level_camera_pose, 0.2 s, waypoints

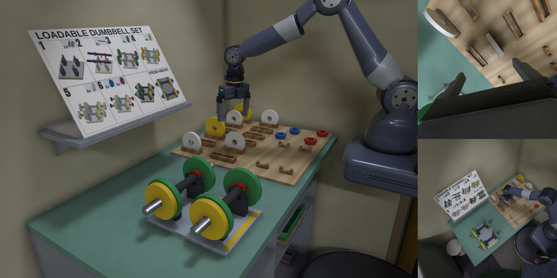R 81 333 1073, -4 100 3, 84 2 55, 110. Base. Camera 517, -1 37 93, 100 3 0
R520583518496600503584502555110 B500500500

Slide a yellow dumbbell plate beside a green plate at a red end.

R518584525494600503591504541110
